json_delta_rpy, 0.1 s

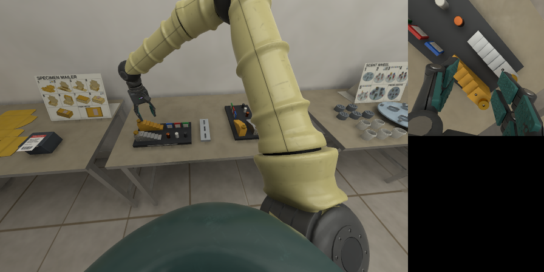R 798 -38 182, 0 0 -100, -11 99 0, 60. Base. Head -28 47. Camera 121 -38 653, 60 -32 -73, -47 -88 0

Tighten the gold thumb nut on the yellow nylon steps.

{"done": true}
